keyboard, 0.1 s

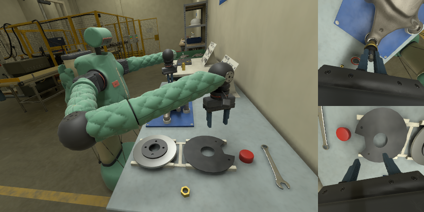R 204 371 510, 1 100 -1, -99 0 -13, 60. L 48 367 1118, 0 100 1, -97 0 -26, 15. Base. Camera 535, -6 45 89, 99 12 0

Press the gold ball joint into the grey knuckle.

L> a1 f4 s1 x15
